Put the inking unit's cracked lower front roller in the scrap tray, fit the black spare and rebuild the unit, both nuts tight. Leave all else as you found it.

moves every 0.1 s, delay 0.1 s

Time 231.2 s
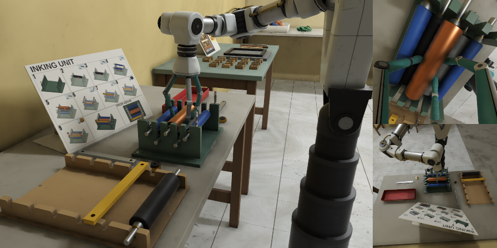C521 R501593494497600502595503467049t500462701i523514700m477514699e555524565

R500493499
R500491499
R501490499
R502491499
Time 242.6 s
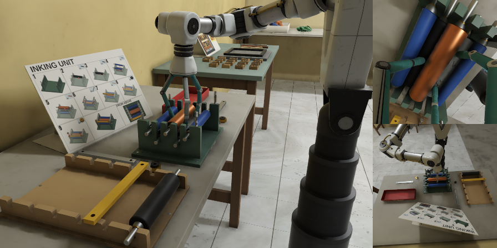C521 R498593495497600501594503467085t500469700i550529700m450529700e554525565

Rt500505500
Rt500501500i496498500m504498500
Ri496497500m504498500
Ri496497500m504497500
Ri496497500m504497500
Ri500500499m504497500
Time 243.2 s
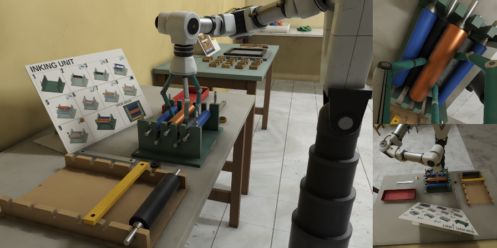C521 R498593495497600501595503467073t500471700i544526699m457525700e554525565

Ri501500500m504497500
Rm504497500
hold
Rm504497500
hold
hold
Rm504496500
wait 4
Rm500499500
Rt500517495i479488497m520487496
Rt500533488i458476489m541475487
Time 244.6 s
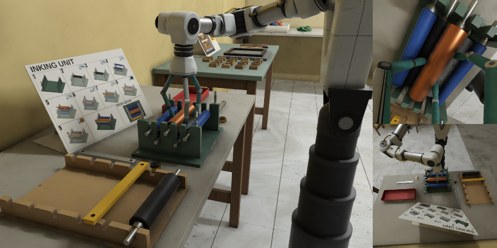C521 R498593495497600501595503468068t500472699i541525700m462525700e554525565

Rt500545481i446467480m554465477
Rt500545480i462468484m540465481
Rt500552477i476464487m526462485
Rt500549480i487464491m514461489
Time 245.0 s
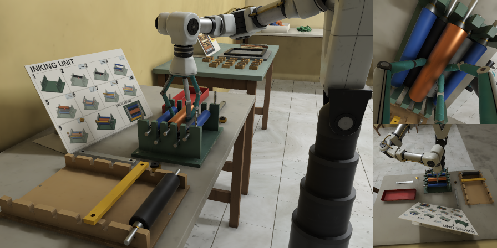C521 R498593495498600501594503467038t500472699i513522695m490522694e554525565

Rt500550479i489463490m513460489
Ri490462490m511460489
Ri491462490m510459489
Ri493461491m508458490
Ri495460491m506457490
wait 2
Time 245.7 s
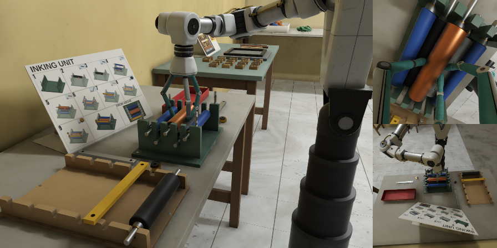C521 R498593495498600501594503467039t500472699i514521695m489521695e554525565

R501497499
R501496499
R501495500
R501494500
Rt500552478
R501493500
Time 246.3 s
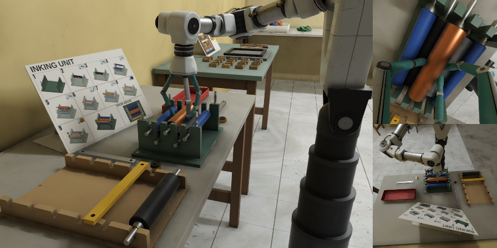C521 R499592495498600501594503467039t500472699i514521695m489521695e554524565

hold
R501493500
R501493500
R500493500
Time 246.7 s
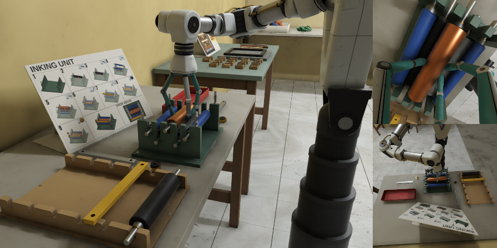C521 R499591495497600501594503467039t500472699i514521696m489521695e554524565

R500493500
R500493500
R500493500
R501493499
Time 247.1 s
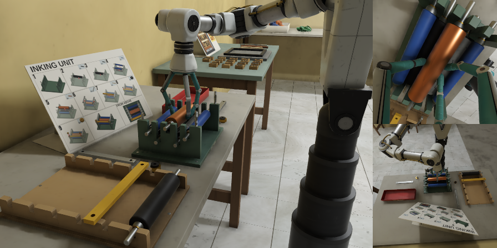C521 R498590495498600501594503467039t500472699i514521696m489521695e554524565

hold
hold
hold
R500494499
R499492499t500552477i495460491
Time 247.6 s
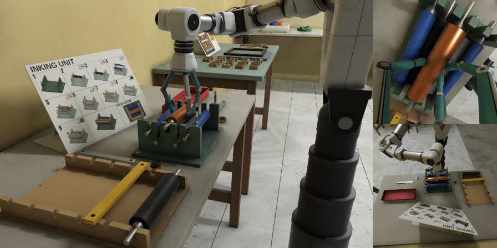C521 R498590495497600501594503467039t500472699i514521696m490521695e554524565

R499491499
R500491499
R500491500
R500492500
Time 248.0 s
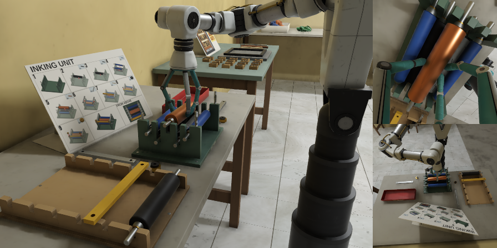C521 R498588495498600501594503467038t500472699i513521696m489521695e554523565

R501493499t500550480i471469483m530468482
R501493499
R501492499
R501493498i477469485m522468485
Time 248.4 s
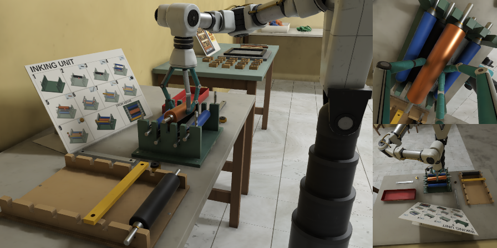C521 R498587495497600501594503467035t500472699i507521694m496521694e554522565

R501494498i480468486m520467485
R501493498i477470485m523468484
hold
hold
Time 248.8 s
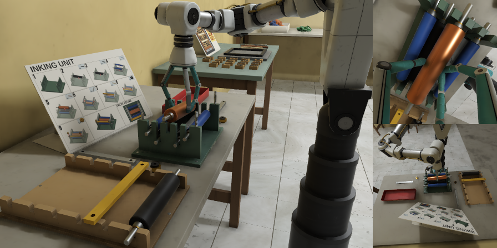C521 R498586495497600501594503467035t500472699i507521694m496521694e553522565

hold
R501495499502499500500
R501494499
R501492498503499500500
R500491498503500499500
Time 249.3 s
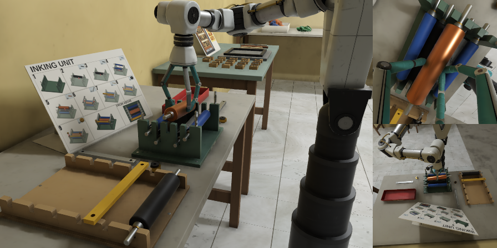C521 R498585495498600503595503468035t500472699i507521694m496521694e552521564

R501491498504500499500
R501491498504500499500
R500491498504500499500
R499490499504500499500e492492497
